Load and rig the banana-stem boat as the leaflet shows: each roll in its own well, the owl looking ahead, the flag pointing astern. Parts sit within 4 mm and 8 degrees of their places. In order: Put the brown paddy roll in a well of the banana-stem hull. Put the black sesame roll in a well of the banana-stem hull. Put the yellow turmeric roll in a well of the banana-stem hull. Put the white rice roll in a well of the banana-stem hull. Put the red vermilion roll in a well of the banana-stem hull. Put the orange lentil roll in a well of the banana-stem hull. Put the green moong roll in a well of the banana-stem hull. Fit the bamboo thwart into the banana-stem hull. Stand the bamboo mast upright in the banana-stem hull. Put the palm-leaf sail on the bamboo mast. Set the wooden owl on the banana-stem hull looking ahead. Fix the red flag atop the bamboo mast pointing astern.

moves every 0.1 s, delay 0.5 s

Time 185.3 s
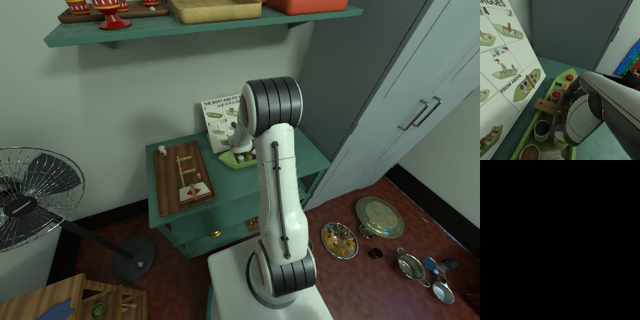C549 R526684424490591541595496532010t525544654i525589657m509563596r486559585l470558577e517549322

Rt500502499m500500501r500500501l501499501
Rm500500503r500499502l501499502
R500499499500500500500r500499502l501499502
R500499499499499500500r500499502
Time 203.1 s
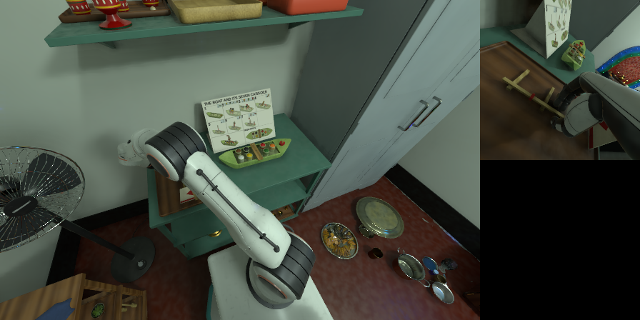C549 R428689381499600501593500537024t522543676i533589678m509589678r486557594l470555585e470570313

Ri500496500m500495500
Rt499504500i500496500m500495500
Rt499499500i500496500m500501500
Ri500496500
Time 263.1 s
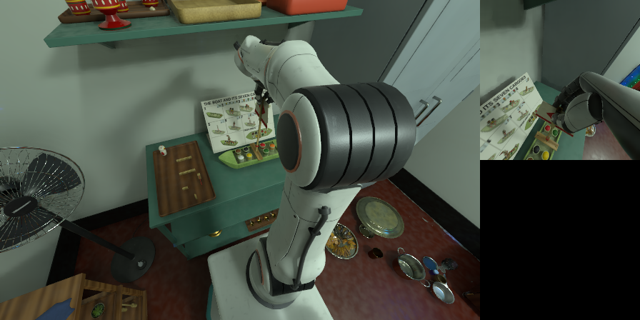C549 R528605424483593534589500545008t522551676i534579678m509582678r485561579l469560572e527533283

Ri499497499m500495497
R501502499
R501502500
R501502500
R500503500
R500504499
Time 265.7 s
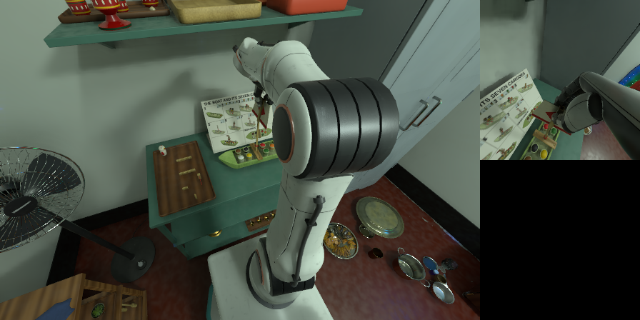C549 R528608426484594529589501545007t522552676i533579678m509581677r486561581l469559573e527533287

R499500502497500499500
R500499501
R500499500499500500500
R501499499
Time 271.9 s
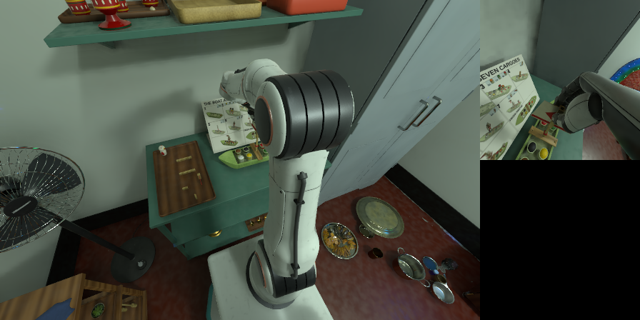C549 R525630425498596528593492536007t521552676i534578678m509582678r486560581l469559573e522536297

R501513499
R501510499
R501510499
R500508499
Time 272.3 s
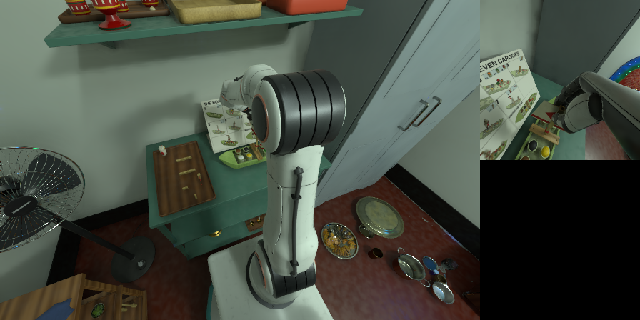C549 R525637425498596528593492536007t521552676i534578678m509582678r486560581l469559573e521537300

R500506498
R500504498
R501503499
R501502500
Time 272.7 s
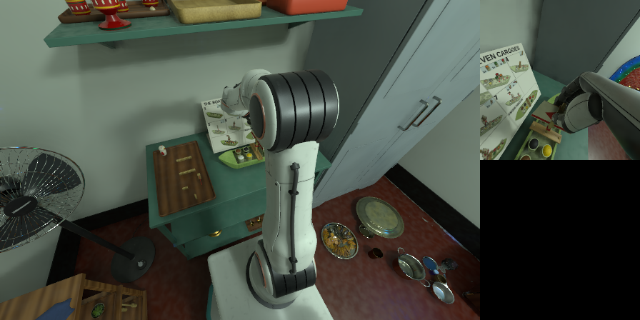C549 R525643425498596528593492536007t521552676i534578678m509582678r486560581l469559573e521538303

R500501499
R500500499
hold
Rt501506499l501500501
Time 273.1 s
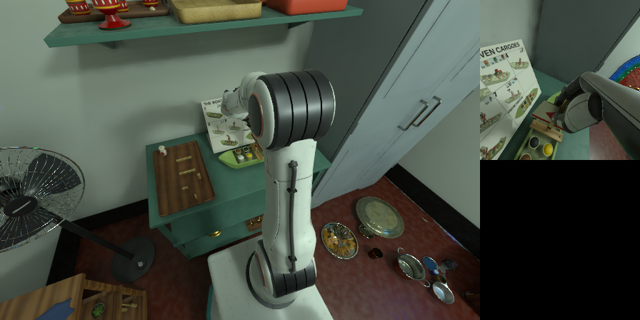C549 R525647424498596528593492536007t521552676i534578678m509582678r486560581l469559573e520539304

hold
R500500499500501500500
hold
R500501499500502500500
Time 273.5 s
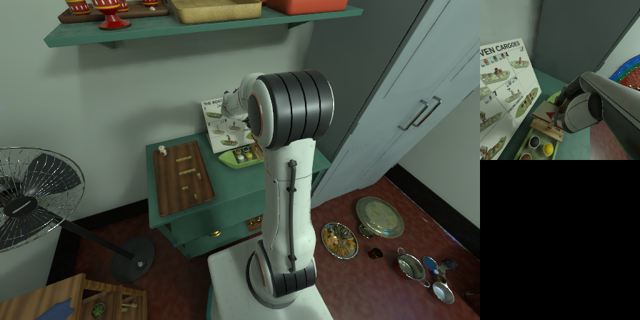C549 R525647424498596528593492536007t521552676i534578678m509582678r486560581l469559573e520539304

R501501499
R500502499500502500500
hold
R500502499500501500500
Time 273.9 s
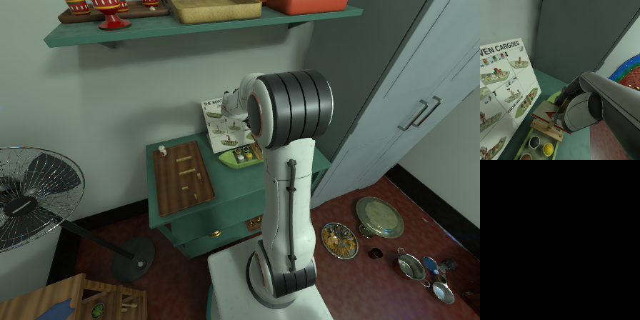C549 R525648424498596528593492535007t521552677i534578678m509582678r486560581l469559574e520539305

R501502499t501506498m500496498l500500499
Rt501507498i499497499r500501499
Rr499501498l500501499
Rt500505498m500497499
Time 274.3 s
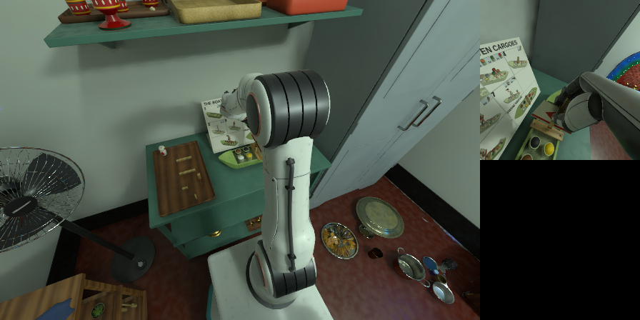C549 R524648425499596528594492533006t521552677i534578678m509582678r486560581l469559574e520540306

Rt500504499i499498499m500498499r500500499
Rt500501500i500499500m500499500r500500501l500499500
Rt500499500i500501500m500501500r501500501
Rt500499500i500501500m500502500
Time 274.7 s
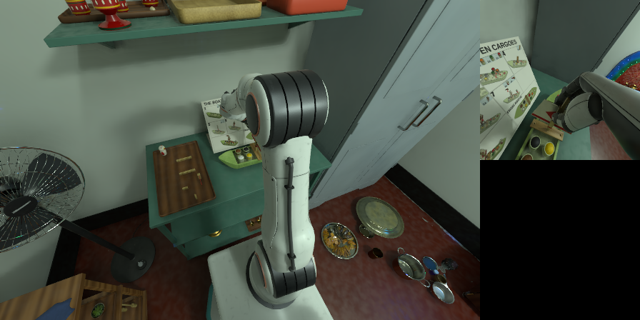C549 R525649425499596528594492532006t522553676i534578678m509581677r486561581l469559573e519540306

Rt500498500i500502500m500502500
Rt500498500i500503500m500503500
Rt500495500i500508500m500506500r500499502l501500502
Rt500490500i500513500m500511500r499498506
Rt500485500i500516500m500515500r499499506l501498507
Rt500485500i500514500m500514501r499501505l500498504
Rm500507501r500500503l500499503
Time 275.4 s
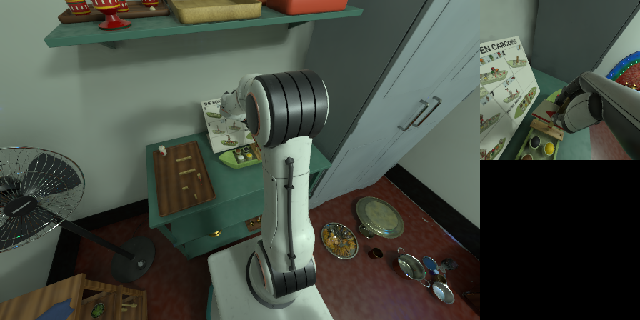C549 R525649424499596528594492532009t521551677i534580678m509583677r486561581l468558573e519540306

Ri500504500r500500503l500500502
hold
Rr500500502l501500502
Rr500499502l501500502
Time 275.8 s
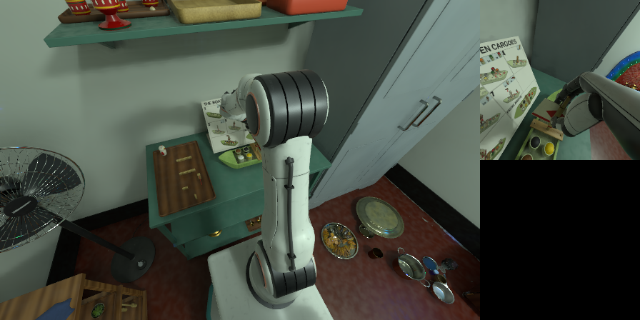C549 R525649424499596528594492532032t521541677i534593678m509595677r486559586l469558576e519540306

Rl501500502
Rl500500502
Rr500499501l500499502
Rr500499501
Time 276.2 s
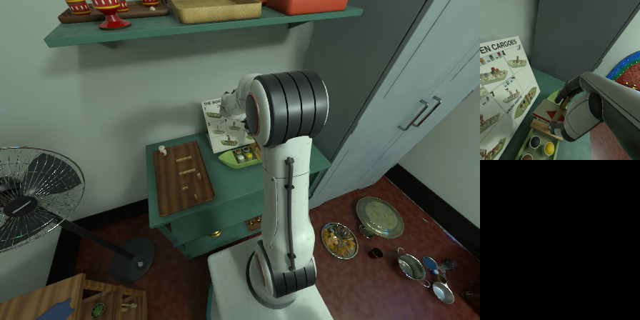C549 R525649424499596528594492532050t521531677i534602678m509602678r486560590l469556581e519540306

Rr500499501
Rr500499501
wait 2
R501490498t500495500i500505500m500505500
R502480497
R503471495
R503467494
R500461494
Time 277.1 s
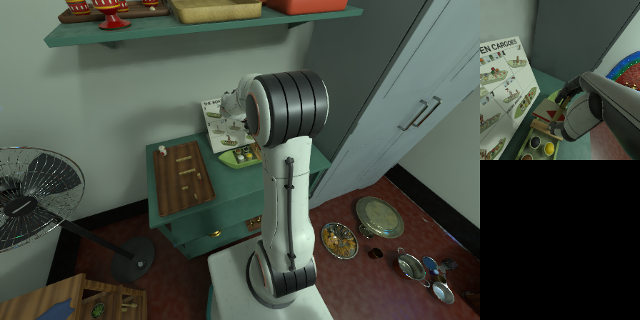C549 R525649424499596528594492532050t521531677i534602678m509602678r486557594l469555584e519540306

R497460493
R491467491499497500500
R484477490499492499500
R475488488498488498500
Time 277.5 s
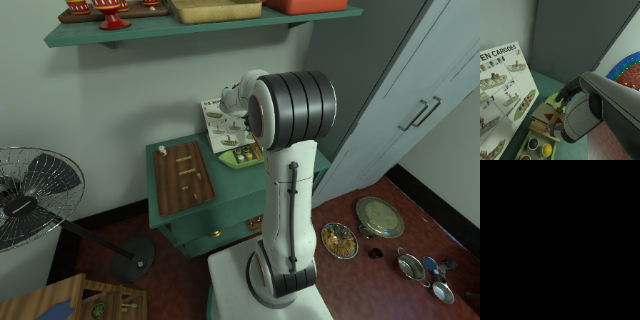C549 R525640423499596528594492532059t521526677i534607678m509607678r486557594l469555584e521537300

R469497486498485498500
R466501485498484498500
R465500484497484498500
R464499484497484499500
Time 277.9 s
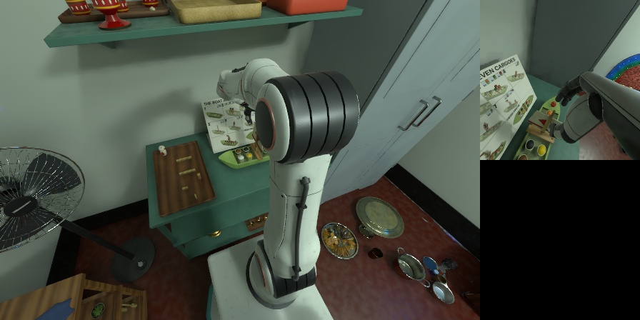C549 R524626421498596528594492534060t521526677i534607678m509607678r486557594l469555584e523535294

R464500485498484499500
R464501487498484499500
R464505491497485499500
R461508497497485499500
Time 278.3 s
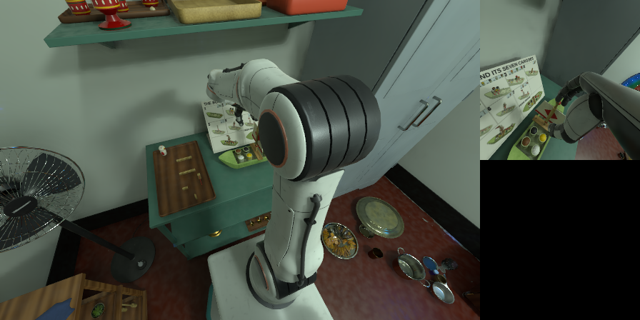C549 R509623414497597524582489556060t521526677i534607678m509607678r486557594l469555584e523533285

R459511502498486499500
R458514505498487499500
R459516506498487499500
R459517508498486500500
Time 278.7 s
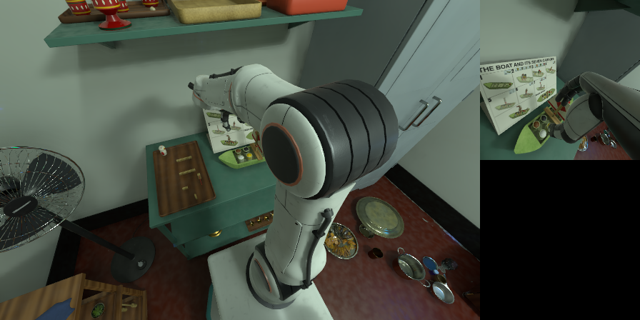C549 R495624409495598520569489572060t521526677i534607678m509607678r486557594l469555584e524533282

R459517509498486500500
R459516510499487499500
R457515509499487500500
R458515509499487500500
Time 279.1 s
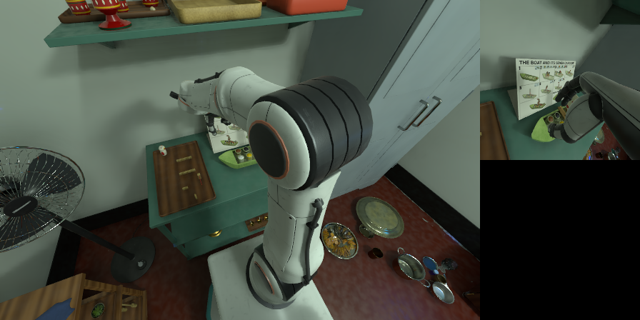C549 R475629409495599515550490586060t521526677i534607678m509607678r486557594l469555584e518534288

R459516510499487500500
R460516510499487499500
R460516510499487499500
R459515509499486500500
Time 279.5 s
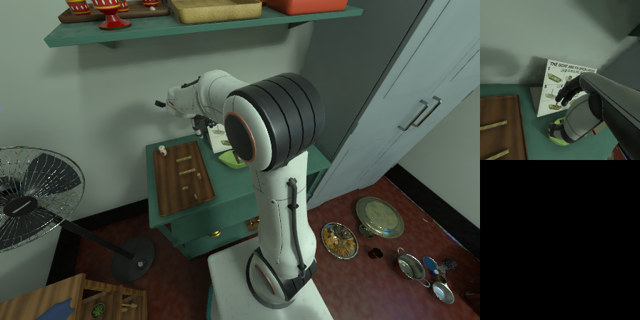C549 R459636412495599511534492594060t521526677i534607678m509607678r486557594l469555584e512537295

R459515509499486500500
R459515510499487500500
R459516511499487500500
R459515512499487500500
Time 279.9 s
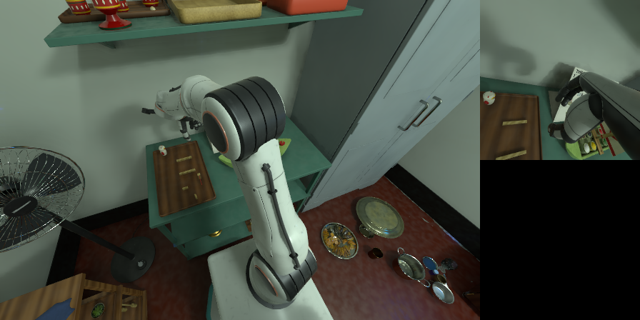C549 R441643416496600507515494599060t521526677i534607678m509607678r486557594l469555584e503542304

R460515511499487500500
R462517509499489500500
R466519507499492501500
R471519506500495501500
